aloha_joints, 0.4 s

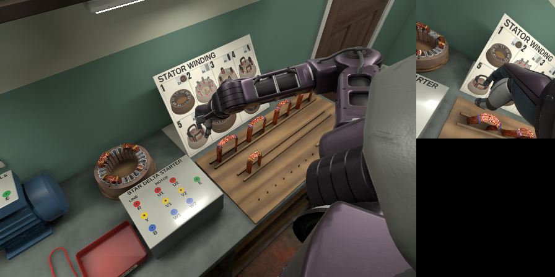R joints 127 93 -140 125 45 -63 83, 412 -380 157, 8 11 -99, 82 -57 0, 19, tips 12 17 104, 13 62 106, 5 37 62, -8 34 55, -18 33 50. Torso joints 687. Base. Camera 161 58 674, 32 -59 -74, -90 -43 -4
[2.212, 1.627, -2.446, 2.190, 0.779, -1.108, 1.454, 0.24, 0.012, 0.017, 0.104, 0.013, 0.062, 0.106, 0.005, 0.037, 0.062, -0.008, 0.034, 0.055, -0.018, 0.033, 0.050, 0.687, 0.000, 0.000, 0.000]

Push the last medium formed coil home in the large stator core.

[2.179, 1.771, -2.340, 2.150, 0.961, -0.958, 0.949, 0.24, 0.013, 0.017, 0.104, 0.013, 0.062, 0.105, 0.005, 0.037, 0.061, -0.009, 0.034, 0.055, -0.017, 0.033, 0.050, 0.687, 0.000, 0.000, 0.000]
